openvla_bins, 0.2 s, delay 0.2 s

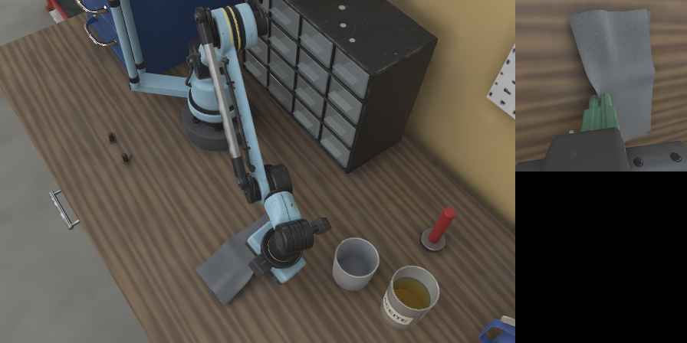R 9 175 986, -22 35 91, -64 -75 14, 2. Camera 934, 0 -57 -82

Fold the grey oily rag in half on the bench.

128 128 128 128 128 128 49
